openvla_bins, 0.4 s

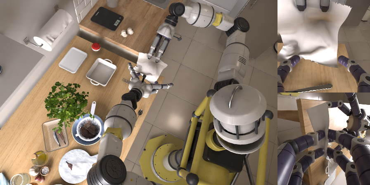R 108 -243 1389, -41 87 29, -20 22 -95, 0, tips 29 -7 235, 29 17 236, -29 14 236, -29 -11 235. L 80 -112 1418, 40 -50 77, 88 45 -16, 202, tips 29 159 208, 29 -164 206, -29 -86 235, -29 57 235. Camera 1295, 11 -39 -91

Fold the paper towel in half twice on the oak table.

134 119 121 134 131 127 0 128 128 128 128 128 128 128 128 128 128 128 128 128 128 128 128 128 128 255 128 128 128 128 128 128 128 128 128 128 128 128
